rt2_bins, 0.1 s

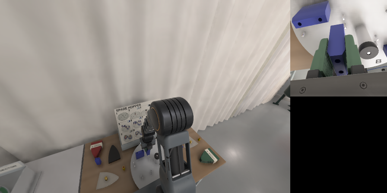R 366 -29 974, 1 0 -100, -3 -100 0, 22. Base. Camera 21 131 1644, 78 -33 -54, -39 -92 0

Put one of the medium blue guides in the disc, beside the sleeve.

0 127 126 118 128 130 130 223 128 128 128
